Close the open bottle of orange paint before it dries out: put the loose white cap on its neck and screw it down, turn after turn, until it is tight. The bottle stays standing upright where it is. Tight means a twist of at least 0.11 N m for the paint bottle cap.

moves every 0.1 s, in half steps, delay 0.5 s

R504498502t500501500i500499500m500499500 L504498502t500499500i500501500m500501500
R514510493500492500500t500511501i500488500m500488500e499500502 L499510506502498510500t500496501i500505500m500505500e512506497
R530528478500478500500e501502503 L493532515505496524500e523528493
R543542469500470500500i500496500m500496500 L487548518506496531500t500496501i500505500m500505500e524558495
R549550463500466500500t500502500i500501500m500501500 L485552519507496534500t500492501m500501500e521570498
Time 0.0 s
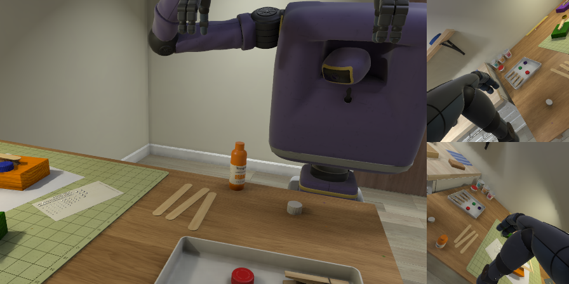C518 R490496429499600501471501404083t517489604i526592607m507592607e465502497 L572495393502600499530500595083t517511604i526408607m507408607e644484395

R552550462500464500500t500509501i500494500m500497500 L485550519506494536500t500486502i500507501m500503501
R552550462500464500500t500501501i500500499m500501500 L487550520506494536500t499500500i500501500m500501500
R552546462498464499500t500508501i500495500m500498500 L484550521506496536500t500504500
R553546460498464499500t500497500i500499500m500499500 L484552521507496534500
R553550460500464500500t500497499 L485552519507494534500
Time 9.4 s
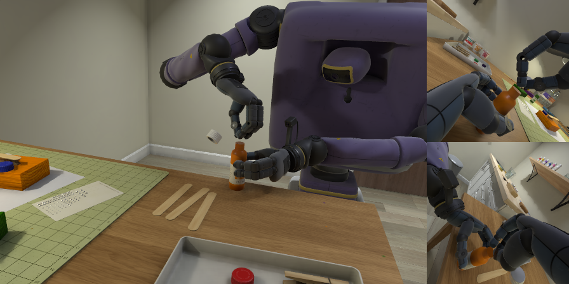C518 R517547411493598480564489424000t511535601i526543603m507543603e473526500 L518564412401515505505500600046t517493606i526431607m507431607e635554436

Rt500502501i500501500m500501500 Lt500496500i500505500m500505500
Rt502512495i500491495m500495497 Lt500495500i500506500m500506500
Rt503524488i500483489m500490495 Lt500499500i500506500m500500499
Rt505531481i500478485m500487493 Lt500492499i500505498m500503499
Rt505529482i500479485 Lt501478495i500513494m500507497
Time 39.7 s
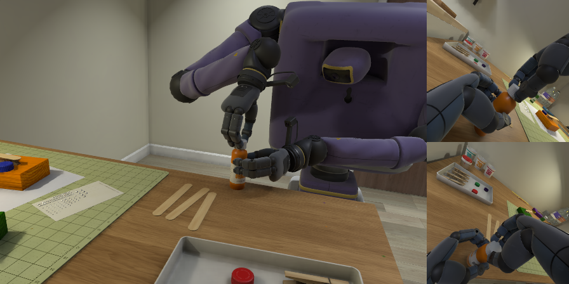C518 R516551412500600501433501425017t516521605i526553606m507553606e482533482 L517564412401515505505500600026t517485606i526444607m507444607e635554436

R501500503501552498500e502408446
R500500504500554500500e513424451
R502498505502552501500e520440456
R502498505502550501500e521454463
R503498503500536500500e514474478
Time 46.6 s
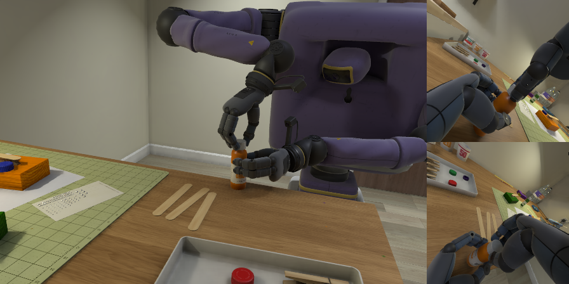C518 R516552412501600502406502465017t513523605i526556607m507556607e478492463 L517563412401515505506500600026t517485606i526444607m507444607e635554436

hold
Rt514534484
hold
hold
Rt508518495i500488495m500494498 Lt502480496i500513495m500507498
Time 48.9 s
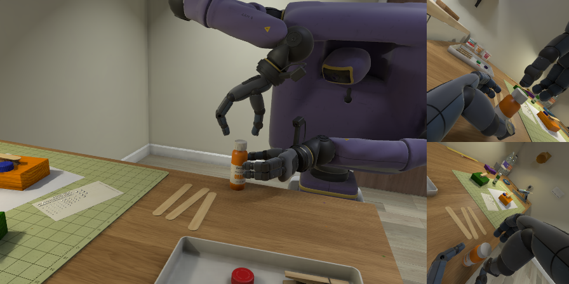C518 R517542415501600500400501497046t516509606i526571607m507571607e485473457 L525563411401515505505500600060t517498605i526422607m507422607e643556435

R510462531502468501500 L546488514
R510472522500478500500 L533492510e528506510
R506486511500490500500 L515494505e512504508
L504496502
hold
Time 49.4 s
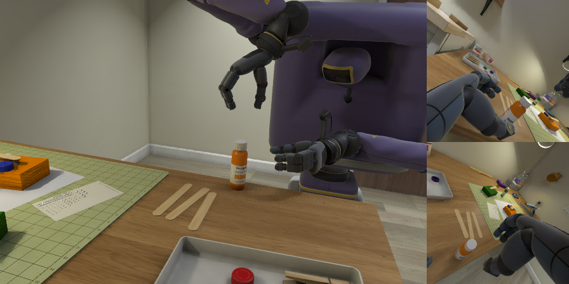C518 R518531421500600501404500471046t516509606i526571607m507571607e482465465 L540559415401516504504500600060t517498605i526422607m507422607e656559436

hold
hold
hold
L499498502
hold
hold
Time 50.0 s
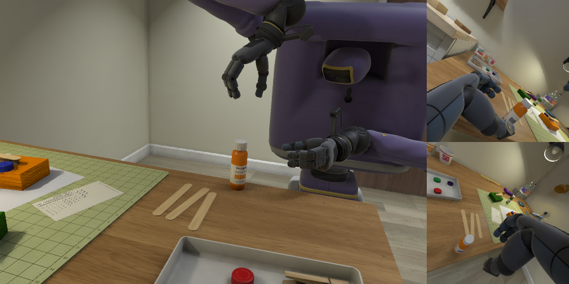C518 R520527425500600502409501459046t516510606i526571607m507571607e479463470 L545558416401516503503499600060t517498605i526422607m507422607e663561438

hold
hold
hold
hold
hold
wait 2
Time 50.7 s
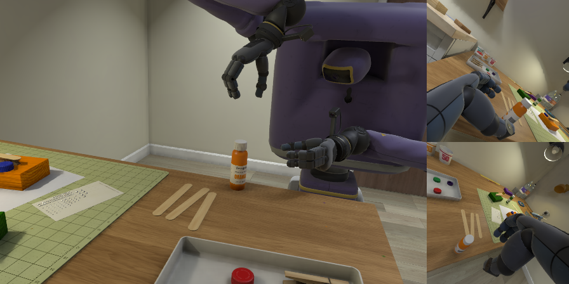C518 R520527425500600502409501459046t516510606i526571607m507571607e479463470 L545558417401516503503499600060t517498605i526422607m507422607e663561438

hold
L501496503
hold
hold
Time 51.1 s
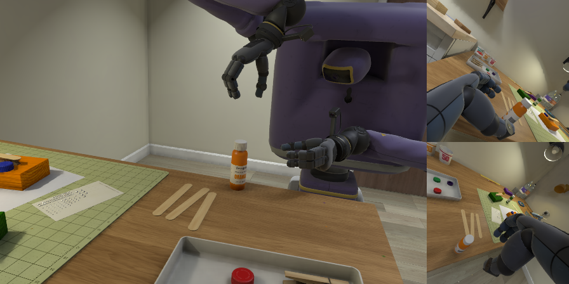C518 R520527425500600502409501459046t516509606i526571607m507571607e479463470 L545558417401516503503499600060t517498605i526422607m507422607e663561438

L502498501
done
